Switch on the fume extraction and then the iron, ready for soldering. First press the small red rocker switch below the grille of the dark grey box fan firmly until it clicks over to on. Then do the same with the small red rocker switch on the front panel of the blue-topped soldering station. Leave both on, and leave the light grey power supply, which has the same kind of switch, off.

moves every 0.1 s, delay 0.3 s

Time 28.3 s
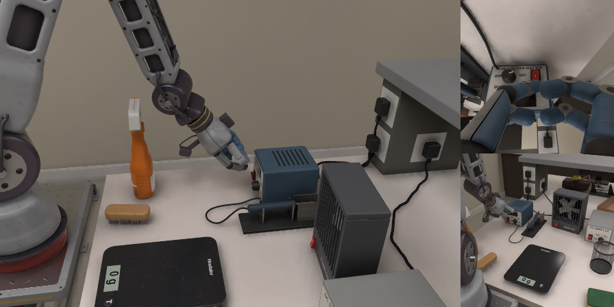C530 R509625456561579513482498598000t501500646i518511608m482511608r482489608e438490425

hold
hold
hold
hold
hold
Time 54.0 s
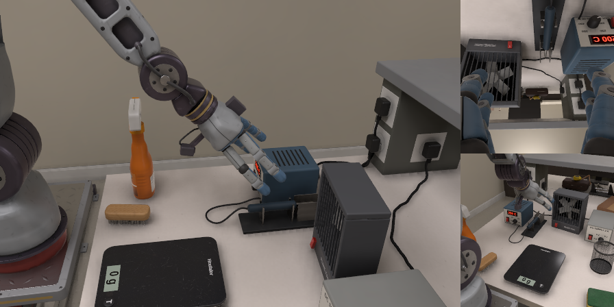C530 R516597415569572511484500599126t519426646i518574647m482574647r482426647e413480400

done
